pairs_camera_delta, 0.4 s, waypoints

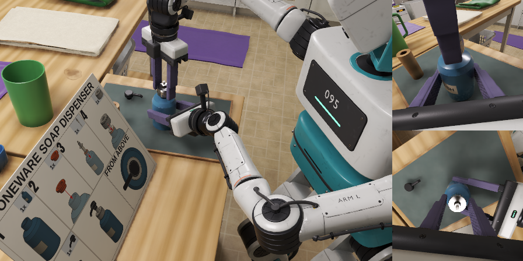R -87 -112 1096, -6 72 69, 66 54 -51, 48. L -95 -62 1151, -60 -21 77, 77 -40 49, 67. Base. Camera 810, 6 -72 -69

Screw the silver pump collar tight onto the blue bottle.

R: position x=+0 y=+0 z=+0 rotation rx=+0.0 ry=-0.2 rz=-0.3 grip=-6 | L: position x=+0 y=+0 z=+0 rotation rx=-0.2 ry=+0.1 rz=+0.4 grip=-10 | base forward=+0 left=+0 turn_left=+0.0
